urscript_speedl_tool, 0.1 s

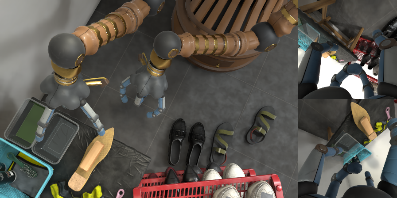R -258 798 107, -28 88 -38, -46 -46 -76, 128, tips 0 -35 179, 139 0 161, 0 113 177, 26 0 114. L -27 911 139, -33 78 -53, 41 62 67, 64, tips 0 110 179, 52 0 179, 0 26 114, -52 0 179. Camera 1013, 2 98 18, 100 -2 0

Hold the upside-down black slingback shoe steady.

halt
